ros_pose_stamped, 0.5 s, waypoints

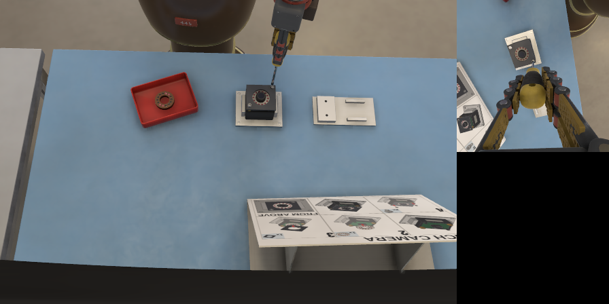R 392 252 240, 0 0 -100, -99 12 0, 30. Base. Camera 934 202 1029, -35 -3 -94, -13 99 1
pose: {position: {x: 0.3924, y: 0.2521, z: 0.2403}, orientation: {x: 0.662, y: -0.750, z: 0.001, w: 0.001}}
gripper: {position: 0.0302}
base: {forward: 0.0000, left: 0.0000, turn_left: 0.000}

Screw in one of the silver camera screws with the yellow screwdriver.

pose: {position: {x: 0.3903, y: 0.2524, z: 0.2406}, orientation: {x: 0.973, y: -0.230, z: 0.000, w: -0.002}}
gripper: {position: 0.0000}
base: {forward: -0.0001, left: 0.0000, turn_left: 0.000}
